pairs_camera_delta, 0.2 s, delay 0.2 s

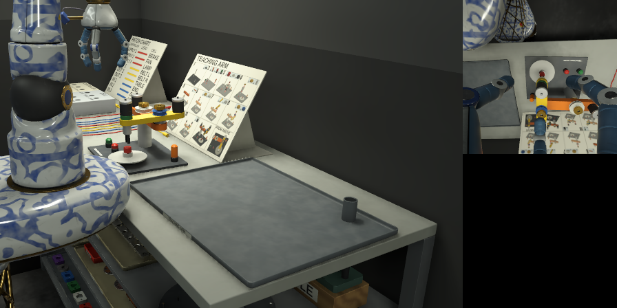R -337 -238 1288, -2 95 32, -1 -32 95, 80, tips 0 -48 146, 42 24 147, -42 24 147. Base. Camera 499, 3 -95 -32

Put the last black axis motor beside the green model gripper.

done
